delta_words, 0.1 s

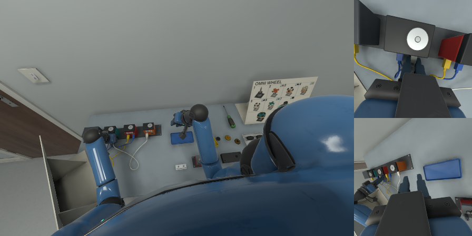R -11 605 364, -45 85 29, 89 46 3, 23. L -398 747 323, -5 95 32, 99 1 11, 14. Base. Head -22 56. Camera 1580, 0 83 55, 100 0 0

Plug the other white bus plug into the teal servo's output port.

R right 0 L near 1 tipaway 0 open 15 B500500500
